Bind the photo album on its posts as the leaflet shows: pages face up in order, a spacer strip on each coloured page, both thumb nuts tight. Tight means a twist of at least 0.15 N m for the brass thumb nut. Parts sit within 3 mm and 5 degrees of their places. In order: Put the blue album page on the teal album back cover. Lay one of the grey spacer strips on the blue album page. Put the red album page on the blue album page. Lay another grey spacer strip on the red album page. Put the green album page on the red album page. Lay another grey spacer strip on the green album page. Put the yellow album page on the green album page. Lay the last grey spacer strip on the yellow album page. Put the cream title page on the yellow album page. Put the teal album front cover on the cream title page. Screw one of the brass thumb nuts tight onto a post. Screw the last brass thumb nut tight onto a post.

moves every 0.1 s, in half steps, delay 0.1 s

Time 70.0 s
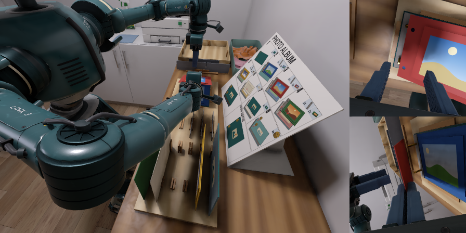C545 R519590387519536591493593465002e472544275 L523586419500600499479499402051e480546480

R502506511
R501506504
R500508500
R500508500
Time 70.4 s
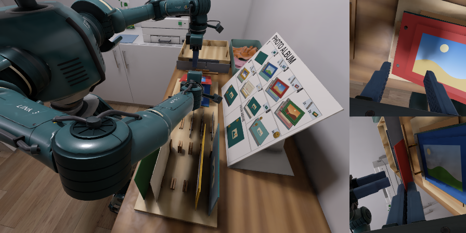C545 R520591389519536592492593465002e474545277 L523586419500600499479499402051e480545480

R502508500
R500510500498500500500
R500512500496500499500
R500512502496500501500
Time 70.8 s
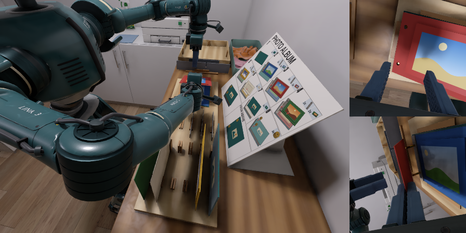C545 R520593389519536591492593465002e474547278 L523586419500600499479499402051e480545480

R500514502496500501500
R500508502
hold
hold
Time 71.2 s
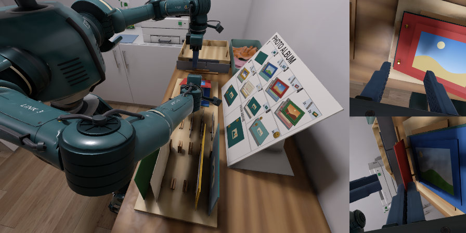C545 R520595389519539590492592462002e474546279 L523586419500600499479499402051e480546480

R500500500500500502522
hold
hold
hold
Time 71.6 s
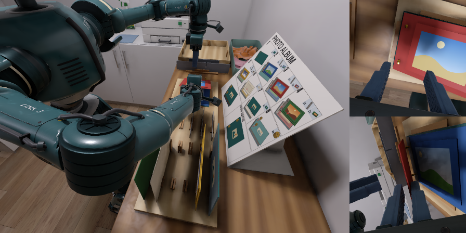C545 R520595389519539590491592462016e474546279 L523586419500600499479499402051e480545480

R500502500498500500514
R498516500488500502500
R496528499477500504517
R497532495471500506500
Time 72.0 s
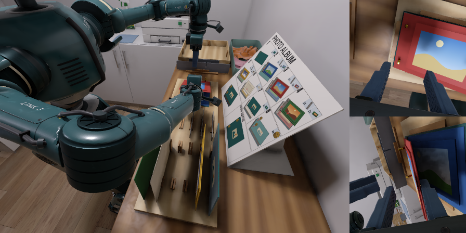C545 R519597389518542589491591459038e475544280 L523586419500600499479499402051e480546480

R498530489469500505500
R499528484471500506500
R497524479477500504500
R497518479485500504500
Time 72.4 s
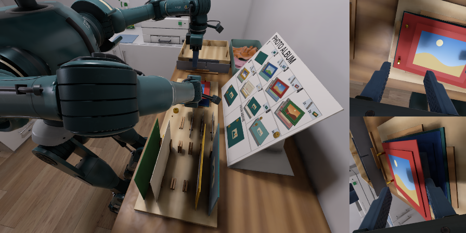C545 R519603387516560578487580441050e476530290 L523586419500600499479499402051e480545480

R497510479489500502500
R498496477
R496484473494498499494
R496478471489490494500
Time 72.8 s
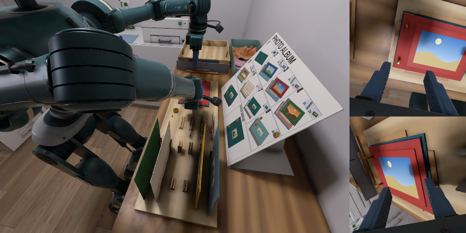C545 R518605383515567573486574435050e476525291 L523586419500600499479499402051e480545480

R496472475480480487488
R496466475471470479500
R496462473465464476493
R496470473463456478500e477440545
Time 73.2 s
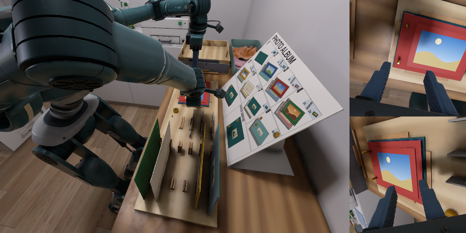C545 R517599377512575565502565424034e472514293 L523586419500600499479499402051e480545480

R498484475465448480500e487464544
R497500479466444483500
R497508483470442485496
R496510487470440487500e513518518
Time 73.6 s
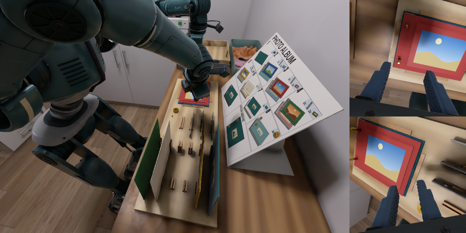C545 R517596371505588547539541418028e469505302 L523586419500600499479499402051e480546480

R496510487469440489497e516524517
R499512484469442489500e513522518
R499512484472442487500e511518520
R501510484472442487500e511518520
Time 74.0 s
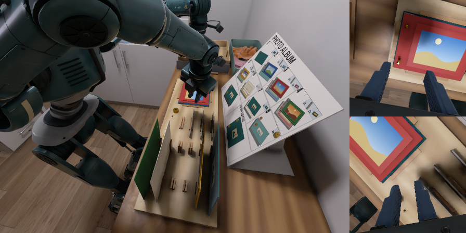C545 R516598368497596526575520436021e472509306 L523586419500600499479499402051e480546480

R502510486471444489497e509518522
R504512488475452490507e509518520
R503516492481462491500e509518509
R501522496489478494500e509518506
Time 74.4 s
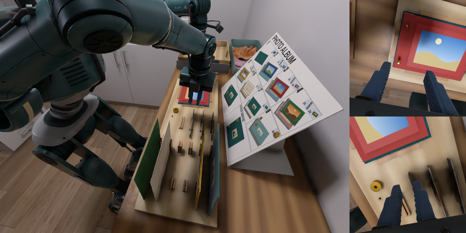C545 R517600364498600505595503469018e474513310 L523586419500600499479499402051e480546480

R498530498496490499500
R498522500
R500508500500500500500
R500500500
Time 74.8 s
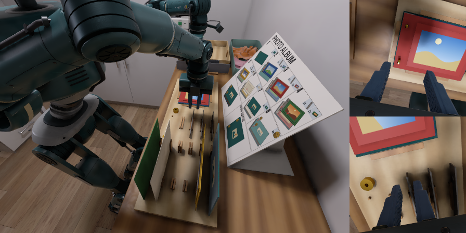C545 R517605364500600500598500480018e475517311 L523586419500600499479499402051e480545480

hold
R500502500
R500514500e505514497
R500530500e510530489
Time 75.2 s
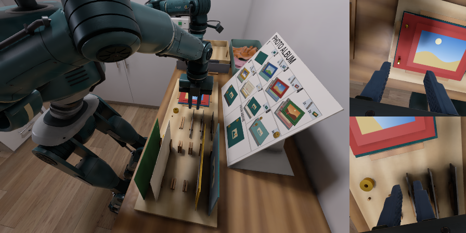C545 R517605364500600500598500479018e475516311 L523586419500600499479499402051e480545480

R502538500
R502534500
R500522500
R500508500500500500482
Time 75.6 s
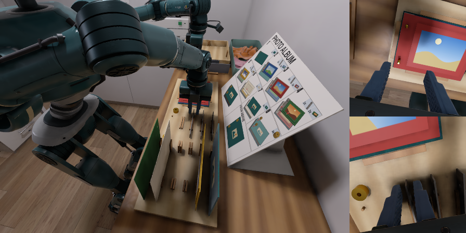C545 R517612364500600500598500479018e477522310 L523586419500600499479499402051e480546480

hold
hold
hold
R500498500
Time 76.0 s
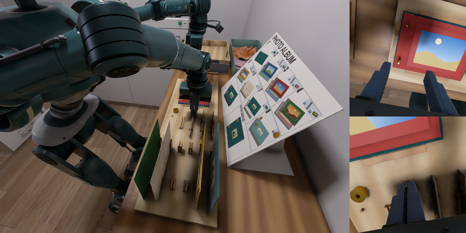C545 R517613364500600500598500479002e478523310 L523586419500600499479499402051e480546480

R500484500
R498470500500502500500
R498466500506510503500 L499500496498500500500
R498468502511522508500 L498498489496500501503
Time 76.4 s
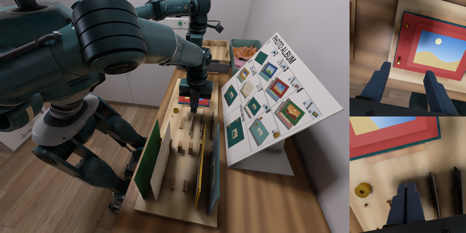C545 R517609364500600500598500478002e477521310 L523586419500600498479498402051e480546480

R499472504516536513500 L493498479491500503500
R499476506522546514500 L489498470486500502495
R499478506526552516500 L484496461479500503500
R499474508527556519500 L482494451475500504494e499498504
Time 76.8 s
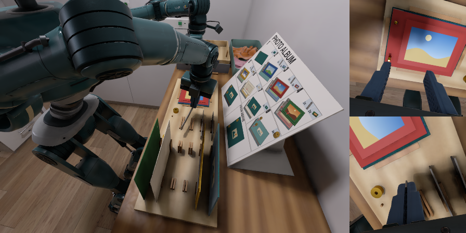C545 R517603365494599515587513453002e476520304 L521586414498600491479490403047e480546479

R501470508529556519500 L477494440470500507500
R501470506529556519500 L475492429467500507500
R503470505527556519500 L474490421460500508500
R505472505527556519500e485492455 L473488417458500508495
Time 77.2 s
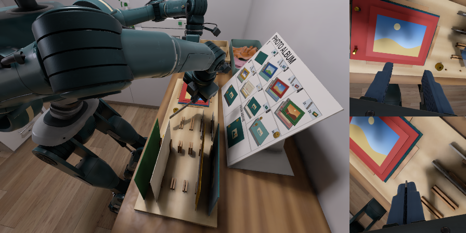C545 R517597366492592538558536427002e475521294 L516584400494595469480468407044e480547480

R507470505527556519500 L472486419460500508500
R508470503527556519500 L473486425462500508500
R506472501527556519500 L478486436467500507500
R506474501526552516500 L482488447471500506497
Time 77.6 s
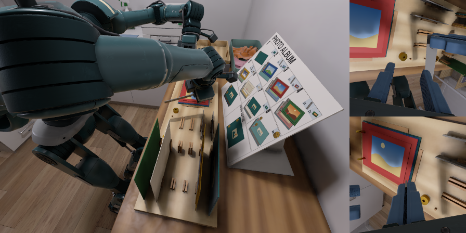C545 R518591368500581558519557420002e471519285 L511582384488582444483442420039e481550479

R504476501522544514500 L485490457477500504500
R504480501519536511500 L489494466483500503500
R504486501513524508500 L494496477488500502500
R502492498507514505500 L496496487491500503500
